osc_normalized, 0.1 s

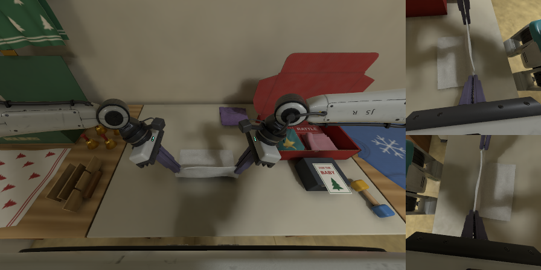R 363 -126 105, -11 28 -95, 99 -1 -12, 3. L 368 96 107, -10 -44 -89, -99 1 11, 3. Base. Head 0 50. Camera 147 0 551, 64 0 -77, 0 -100 0

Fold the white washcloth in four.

[0.055, 0.001, 0.010, -0.004, 0.034, 0.001, 0.99, 0.047, 0.001, 0.012, 0.011, 0.027, 0.000, 1.00, 0.000, 0.000, 0.000, 0.000, 0.000]
